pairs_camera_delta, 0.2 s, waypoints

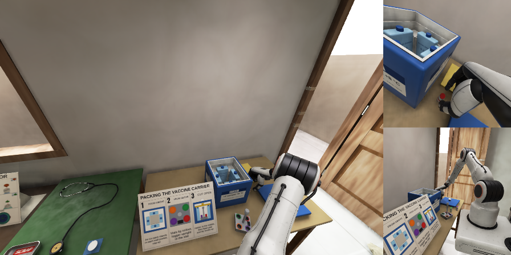R 438 419 929, -17 90 40, -30 -44 85, 20, tips 21 38 177, 22 96 178, 9 62 105, -14 57 94, -30 55 84. Base. Camera 900, 0 -88 -47

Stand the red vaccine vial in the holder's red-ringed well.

position x=-1 y=+10 z=+8 rotation rx=+0.4 ry=+0.6 rz=+0.1 grip=-1 thumb thumb_x=+0 thumb_y=-1 thumb_z=+0 index index_x=+0 index_y=-1 index_z=+0 middle middle_x=+0 middle_y=+0 middle_z=+0 ring ring_x=+0 ring_y=+0 ring_z=-1 little little_x=+0 little_y=+0 little_z=+0 | base forward=+0 left=+0 turn_left=+0.0
